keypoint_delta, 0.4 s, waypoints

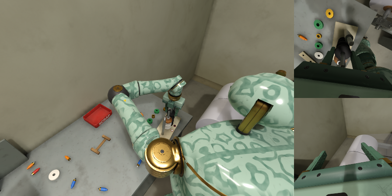R 583 587 701, 10 34 93, 99 -2 -10, 110. L 148 671 582, -1 100 0, 86 0 -52, 49. Base. Camera 1594, 0 69 72, 100 -1 0

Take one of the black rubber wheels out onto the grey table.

R500500500500499499500499499 L500426499492500506509500496 B500500500
